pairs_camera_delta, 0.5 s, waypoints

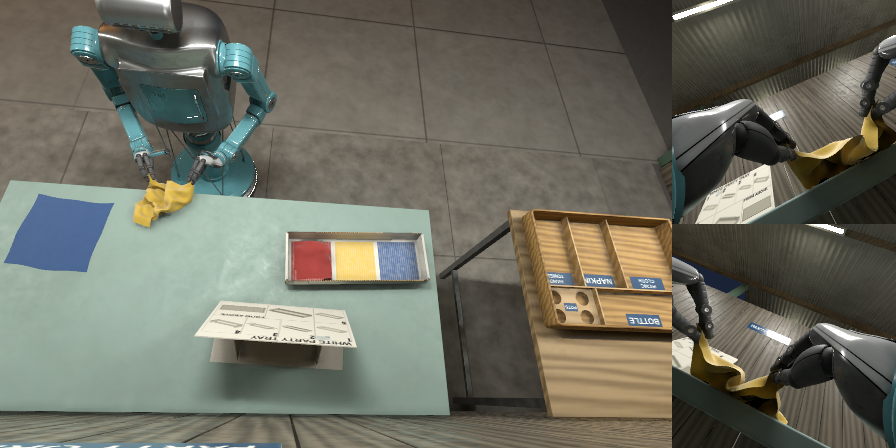R -673 -169 1346, 40 89 -22, 12 -28 -95, 0, tips 14 41 125, 23 49 125, 4 50 126. L -530 -160 1358, -44 85 -28, -12 26 96, 0, tips 14 -39 125, 21 -52 126, 4 -49 125. Base. Camera 2076, 13 -42 -90

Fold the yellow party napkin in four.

R: position x=-12 y=+10 z=-73 rotation rx=+18.7 ry=+1.0 rz=+0.2 thumb thumb_x=+3 thumb_y=+20 thumb_z=-7 index index_x=-3 index_y=-12 index_z=-5 middle middle_x=+1 middle_y=-6 middle_z=-3 | L: position x=+26 y=+16 z=-60 rotation rx=+18.4 ry=+1.1 rz=+3.9 thumb thumb_x=+3 thumb_y=-20 thumb_z=-8 index index_x=-1 index_y=+14 index_z=-6 middle middle_x=+1 middle_y=+4 middle_z=-2 | base forward=+1 left=+0 turn_left=+0.0
